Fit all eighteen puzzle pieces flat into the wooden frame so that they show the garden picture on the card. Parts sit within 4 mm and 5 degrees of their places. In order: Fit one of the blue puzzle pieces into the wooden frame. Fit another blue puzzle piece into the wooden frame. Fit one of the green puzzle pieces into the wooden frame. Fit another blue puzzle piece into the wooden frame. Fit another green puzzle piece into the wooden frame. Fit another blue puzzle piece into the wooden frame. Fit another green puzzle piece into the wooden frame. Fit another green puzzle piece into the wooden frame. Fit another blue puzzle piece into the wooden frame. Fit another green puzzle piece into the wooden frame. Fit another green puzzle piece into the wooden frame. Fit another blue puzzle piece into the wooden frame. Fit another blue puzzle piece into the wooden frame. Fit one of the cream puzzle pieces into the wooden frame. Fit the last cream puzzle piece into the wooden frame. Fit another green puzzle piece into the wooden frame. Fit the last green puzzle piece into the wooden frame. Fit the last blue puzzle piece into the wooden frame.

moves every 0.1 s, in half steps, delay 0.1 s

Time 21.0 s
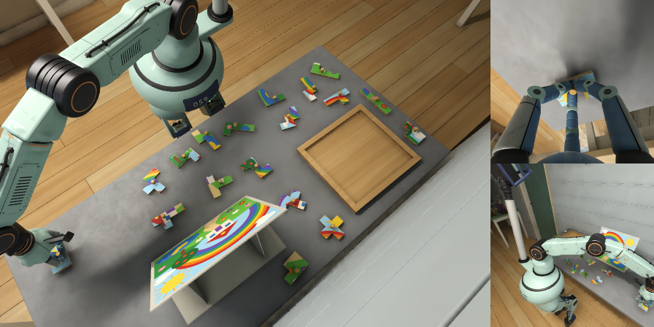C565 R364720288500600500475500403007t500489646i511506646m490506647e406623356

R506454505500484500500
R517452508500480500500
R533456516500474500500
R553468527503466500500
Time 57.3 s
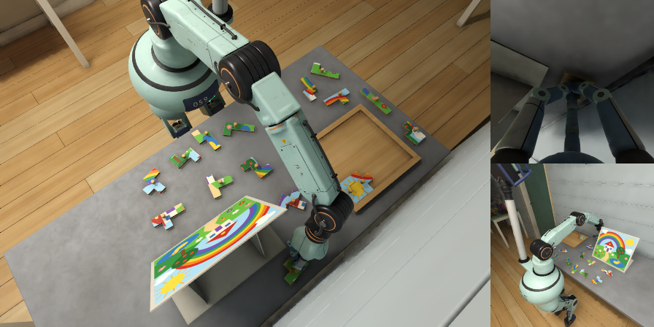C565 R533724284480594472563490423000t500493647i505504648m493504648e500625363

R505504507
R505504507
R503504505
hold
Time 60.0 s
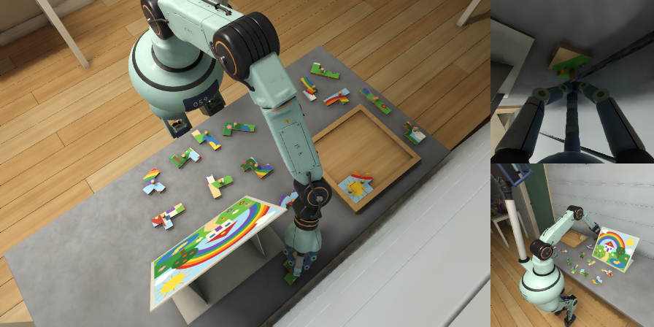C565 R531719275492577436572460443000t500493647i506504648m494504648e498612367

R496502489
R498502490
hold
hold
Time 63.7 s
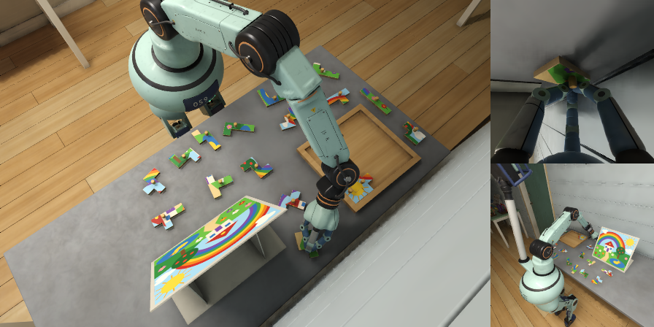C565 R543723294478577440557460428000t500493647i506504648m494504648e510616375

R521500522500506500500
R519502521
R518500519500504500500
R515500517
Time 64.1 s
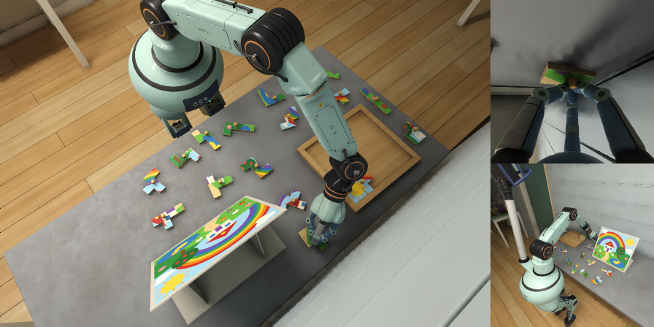C565 R547724298476577441555460426000t500493647i506504648m494504648e513618377

R513500513500502500500
R511500512500502500500
R508500509
R505500504
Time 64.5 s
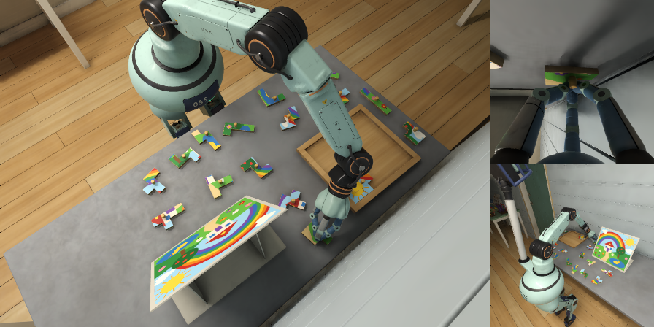C565 R550724301475577441554460426000t500493647i506504648m494504648e514618379

R502500501
hold
hold
R498492499
R497484497
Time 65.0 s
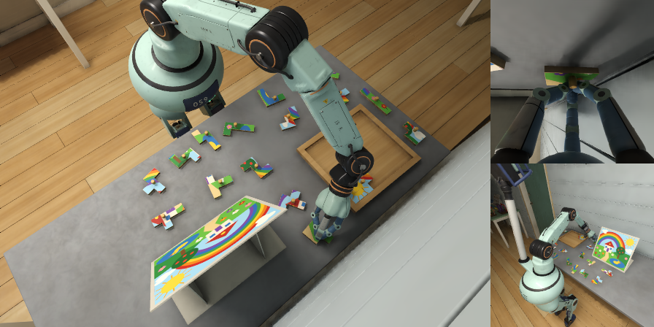C565 R550723301475577441554460426000t500493647i506504648m494504648e514618379

R498476496
R498472496
R498480499i492495496m508495496
Rt500507497i492495495m509495495
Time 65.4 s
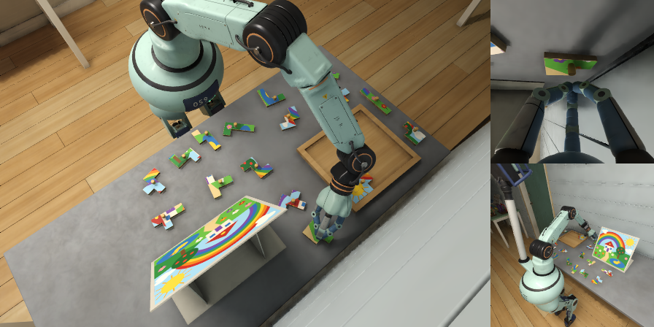C565 R549718301475577441554460426000t500493647i506504648m494504648e513614379

Ri491494495m510494495
Rt500508496i490494494m510494494
Ri491494495m509494495
Rt500507497i491495495m509495495
R500500500502500501500t500506497i492495495m508495495
R500498503506498499500t500500498i498498497m502499497
R502494504510494498500t500491499i507504498m493504498
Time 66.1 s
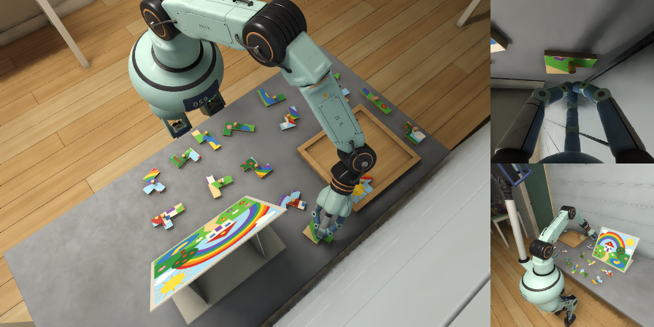C565 R549718301475577442554461425000t500493648i506504648m494504648e513614379

R502490507515490497500t500486499i512507499m489507499
R500488510520486498500m489506500
R501486511524484496500
R501490508527484496500
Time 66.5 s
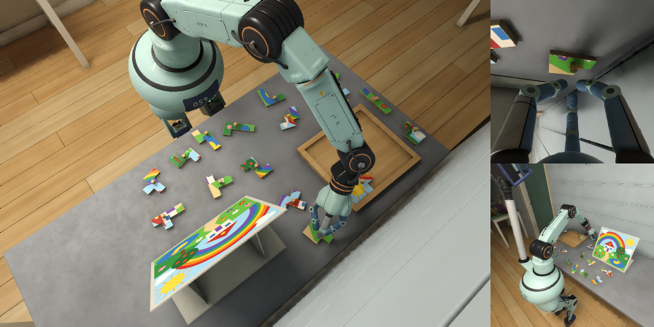C565 R550716303481584450560469426022t500480646i516510646m484509646e509609379

R502492507527482496500
R502494504527482496500
R503496500524484496500
R501500498524484496500
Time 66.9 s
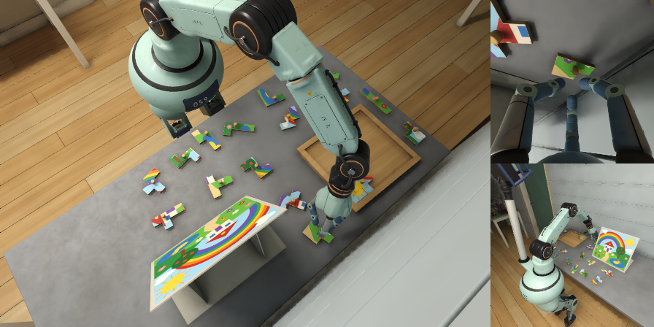C565 R551714304489593465568481429026t500479646i518511647m482510646e506607376

R501502498527484496500
R503502497527484496500
R504504495527482496500
R504504495524482496500
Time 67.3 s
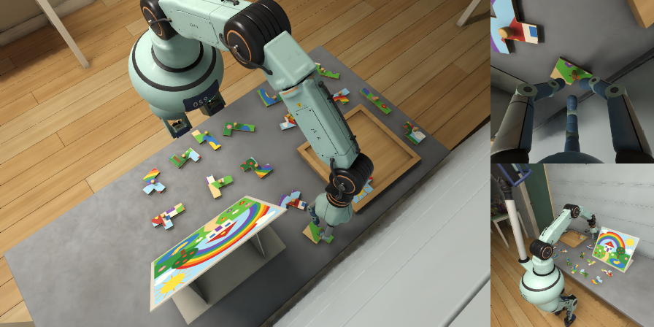C565 R551715305496598482576492436026t500479646i518511647m482510646e503611371

R501504496521486496500
R501504498518488497500
R501506498514492498500
R500508497508494499500
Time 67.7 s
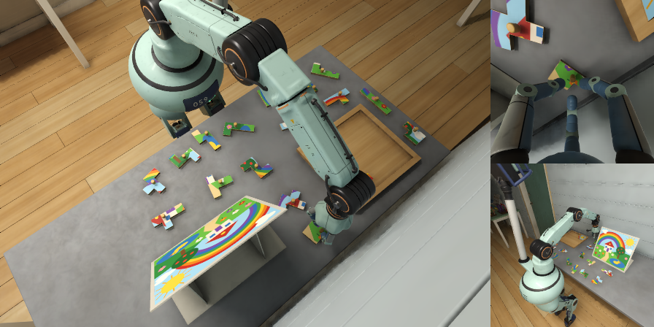C565 R552716304499600497583499444026t500479646i518511647m482510646e503618367

R498510499
R499512502
R500506500
hold
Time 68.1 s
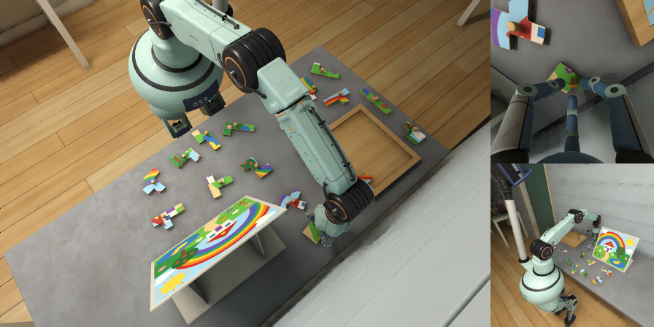C565 R552718304499600500583500445026t500479646i518511647m482510646e503620367

hold
R501508498
R501516498500500497500
R500522497
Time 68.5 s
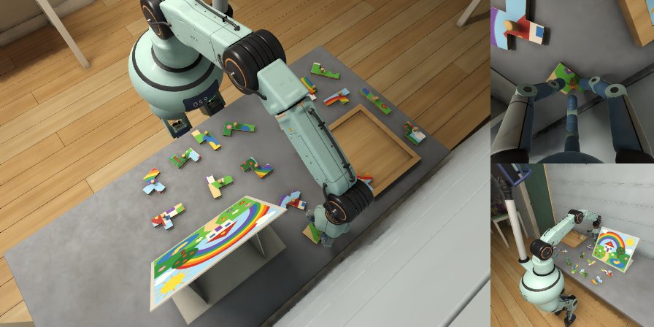C565 R552720304500600499584500445026t500479646i518511647m482510646e503621366

R498522499
R499518502
R500512500
R500506500
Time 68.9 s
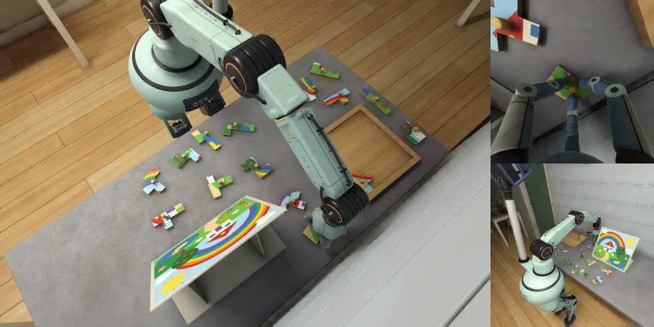C565 R552724304501600500583499445026t500479646i518511647m482510646e503623366

hold
hold
Rt500504500i496497500m504498500
hold
Rt500504500i496497500m504498500
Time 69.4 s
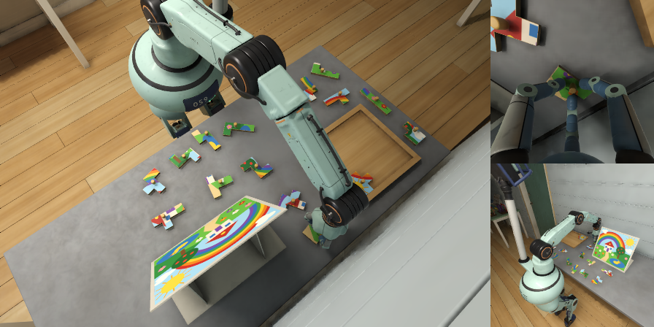C565 R552724304501600499583499445022t500481646i517510647m483510647e503623366

Rt500504500i495498500m504498500
Rt500504500i495498500m504498500
Rt500504500i495498500m504498500
Rt500504500i495497500m504497500
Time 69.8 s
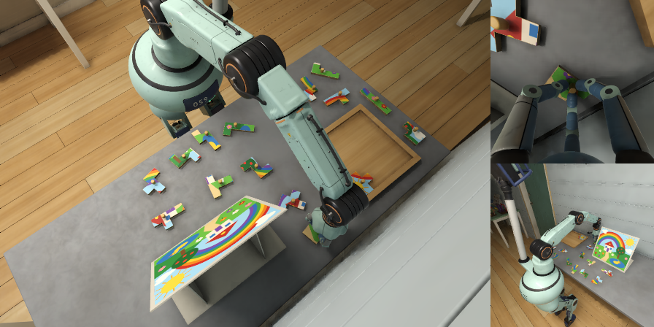C565 R552724304501600499583499445012t500486646i511507647m488507647e503623366

Rt500504500i497498500m505497500
Rt500502499i496498498m503498498
Rt500505497i492495495m507496495
Rm507496495
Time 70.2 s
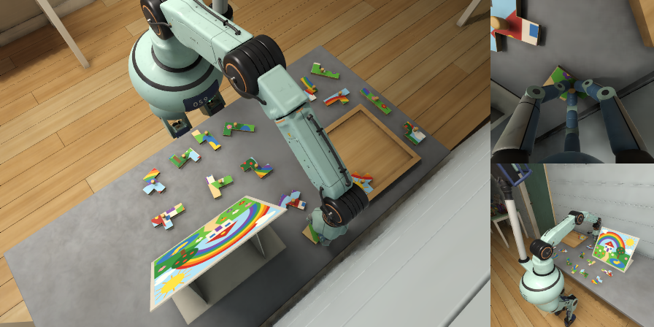C565 R552724304501600499583499445008t500488647i509506647m489506647e503623366

hold
Ri494496496
R500496500
R500492500
R502480501
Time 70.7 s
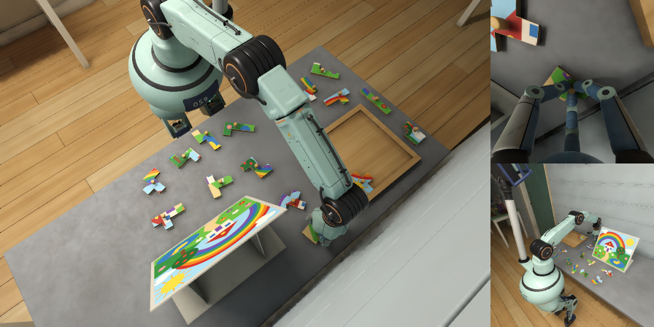C565 R552723304501600499583499445007t500488646i509506647m489506646e503623366

R502466501
R504456508500502500500
R508448519502504501500
R517454542502504501500
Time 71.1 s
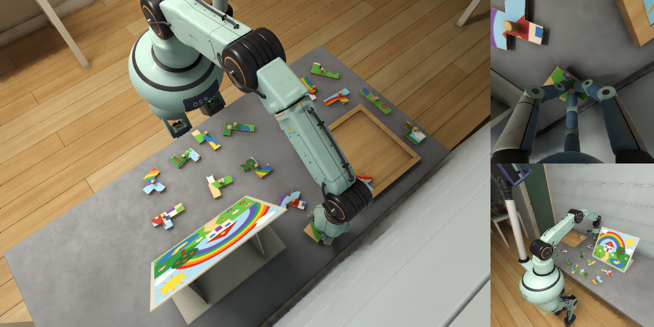C565 R552715305501600499583499444007t500488646i509506647m489506646e502616368

R530472568500504500500
R535490584500504500500
R537496591500504500500
R538500590502504501500
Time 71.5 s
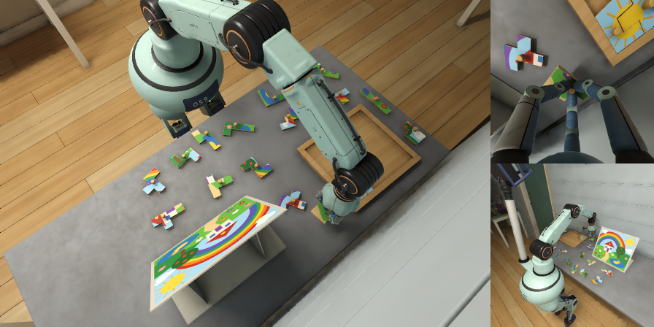C565 R559710321501600499581499441007t500488646i509506647m489506646e505605377

R542500588502504501500
R544500586500506500500
R542500588
R541500587503504500500
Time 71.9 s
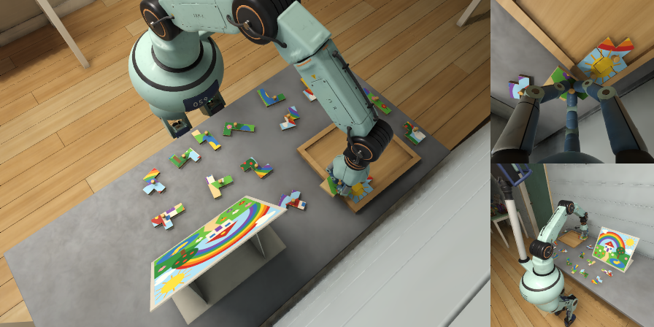C565 R568710340500600499579499439007t500488646i509505647m489506646e510600386

R541500587503506500500
R540500588
R539496593500504500500
R537496591500504500500
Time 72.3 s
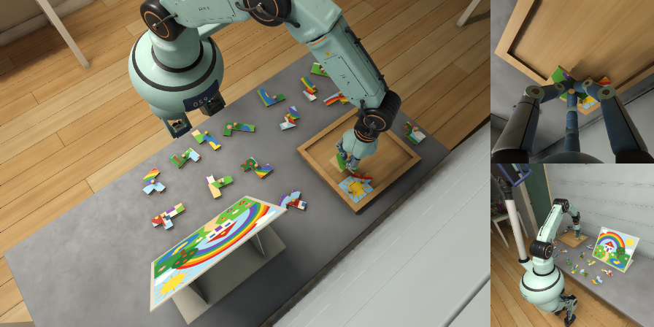C565 R577710360500600500577500436007t500488646i509505647m489506646e515597395

R535498590500504500500
R535500590502506501500
R540500588
R537506581501504498500
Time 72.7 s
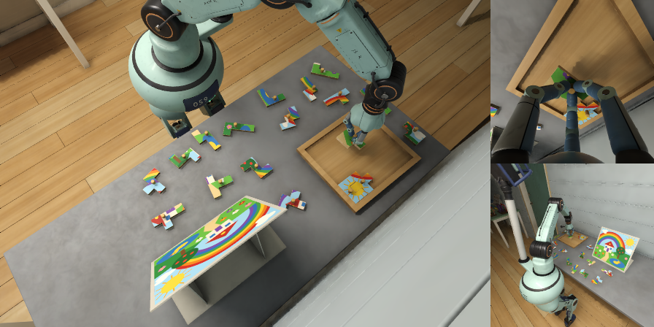C565 R585710380500600499574500433007t500488646i509505646m489506646e519597405

R530516568501504498500
R521526548500504500500
R508536522
R502536507
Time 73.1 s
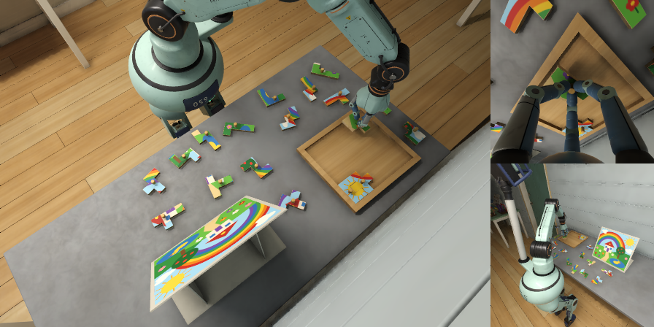C565 R591714392500600499572500431007t500488646i509505646m489506646e523600409

R500524500501500498500
R501512498
hold
R500500500
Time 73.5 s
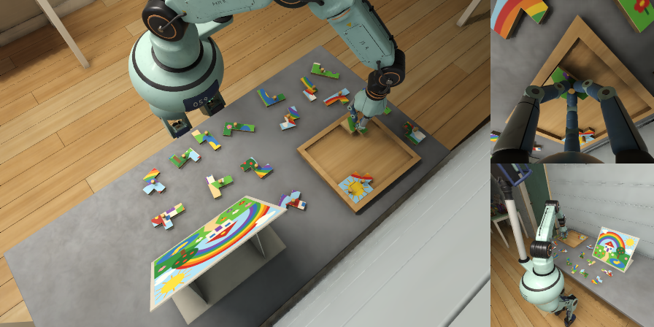C565 R591719393500600500572500431007t500488646i509505646m489506646e524602409

hold
hold
R498502499
R498502496
R498506496500502503500
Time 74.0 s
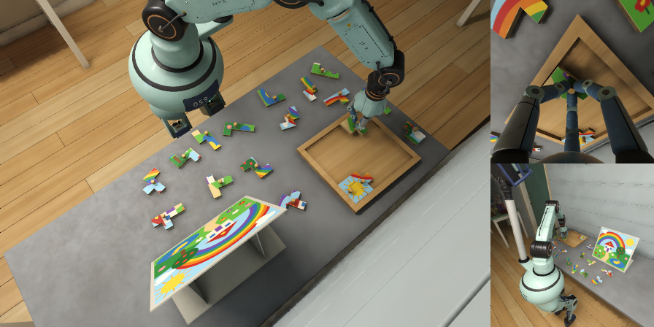C565 R590719392500600500572500431007t500488646i509505646m489506646e524602408

R498508499
R500512500500500500500
R500512500
R500508500
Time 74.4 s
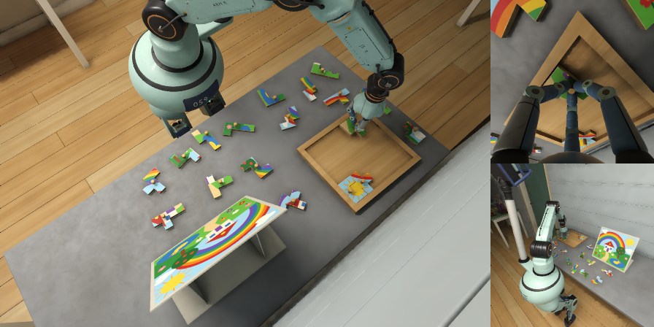C565 R590721392499600500572500431007t500488646i509505646m489506646e525604408

hold
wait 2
R499500502
hold
R499502502
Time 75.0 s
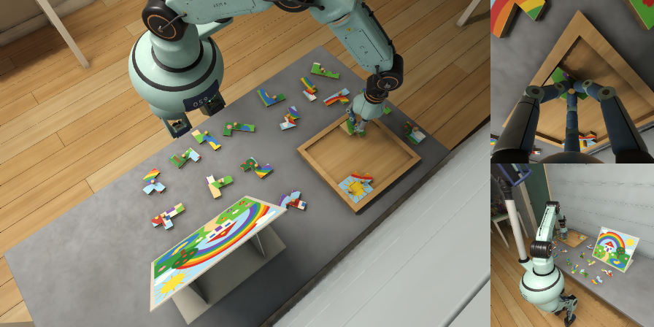C565 R590722392499600500572500431007t500488646i509505646m489506646e525604408

R499504502
hold
hold
R500500500
hold
hold
Rt500505497i494497497m506497497
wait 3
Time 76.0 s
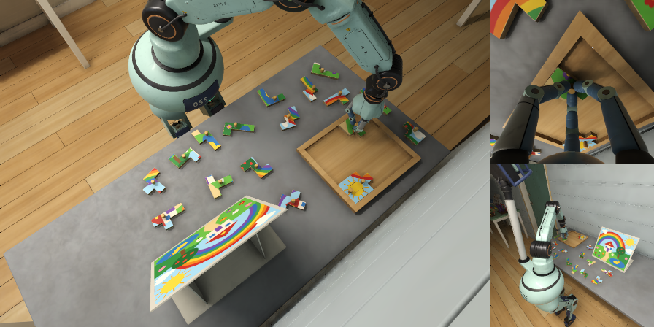C565 R590722392499600500572500431007t500488646i509506646m489506646e525604408

hold
hold
R502500501
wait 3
Rt500503499i497498499m503498499
Rt500499500i499500500m501500500
Rt500498500i502501500m498501500
Rt500496500i504502500m496502500
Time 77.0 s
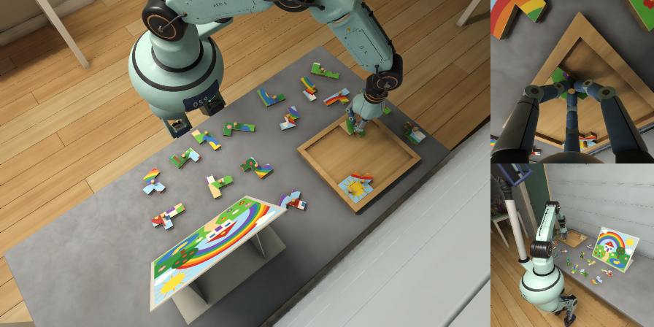C565 R590722393499600500572500431010t500486646i510506647m488506647e525604408

Rt500492500i508505500m493504500
Rt500494500i507504500
hold
hold
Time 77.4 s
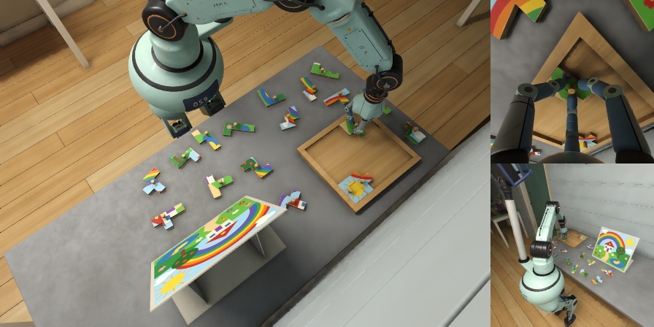C565 R590722393499600500572500431025t500480646i517510647m482510647e525604408

hold
Rt500500501
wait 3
R500492500
R499482502
